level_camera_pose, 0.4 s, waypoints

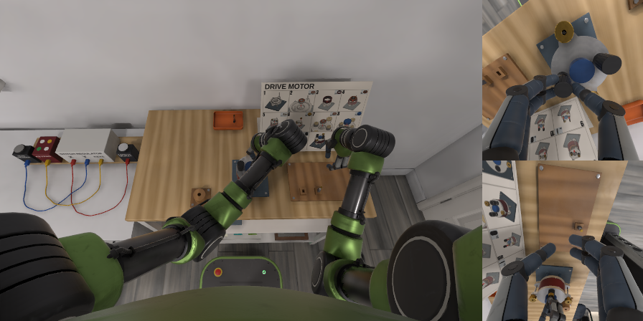R 312 714 380, 0 100 0, 22 0 -98, 20, tips 0 -19 145, 12 18 146, -12 18 147. L 72 754 389, 0 100 -1, -85 1 53, 18, tips 0 21 145, 12 -14 147, -12 -14 147. Base. Head 0 62. Camera 1755, 0 88 47, 100 0 0
R578679345500600500522500402020t500500500i500500500m500500500 L518689347500600499415501553018t500500500i500500500m500500500 B500500500 E500500

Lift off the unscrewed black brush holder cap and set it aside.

R577678345500600500524500403020m500501500 L518687347500600499416501554003t500492497i500509497m500508497
